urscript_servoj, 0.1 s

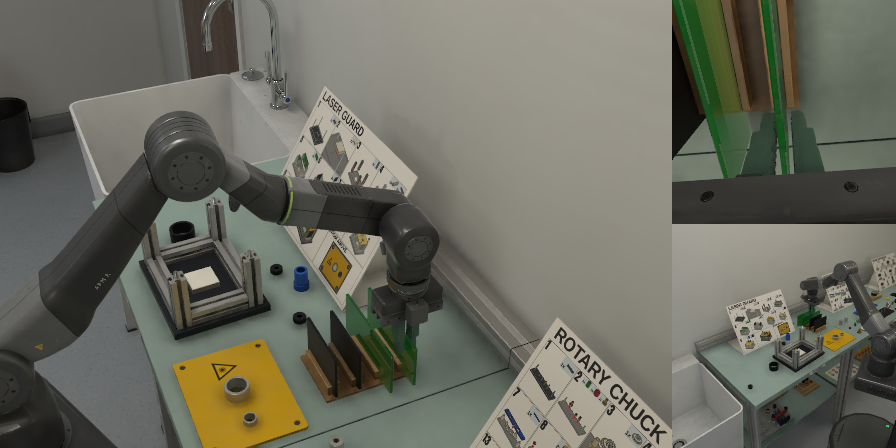R joints 27 55 55 0 70 -95, 605 -352 950, 0 0 -100, 92 -38 0, 12. Torso joints 477. Base. Camera -224 -1004 1923, 59 58 -57, 69 -72 -1
servoj([0.4725, 0.9551, 0.9676, 0.0005, 1.2170, -1.6528])
rq_move(228)
set_torso([0.477])
set_base([0.000, 0.000, 0.0000])

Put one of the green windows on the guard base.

rq_move(255)
